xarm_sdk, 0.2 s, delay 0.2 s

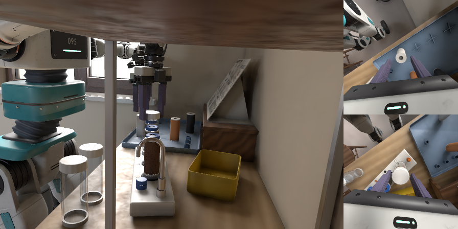R 438 25 183, 0 0 -100, 54 84 0, 70. L 292 316 143, 0 -1 -100, 30 95 -1, 70. Base. Camera 707 -806 381, -23 95 -21, 97 24 5
right.set_servo_cartesian([437.8, 25.5, 183.1, -179.8, 0.0, 147.6])
right.set_gripper_position(463)
left.set_servo_cartesian([292.1, 315.9, 143.2, -179.7, 0.1, 162.5])
left.set_gripper_position(465)
base.move(0.0, 0.0, 0.0)

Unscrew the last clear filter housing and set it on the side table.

right.set_servo_cartesian([436.4, 25.6, 161.4, -179.9, 0.0, 147.7])
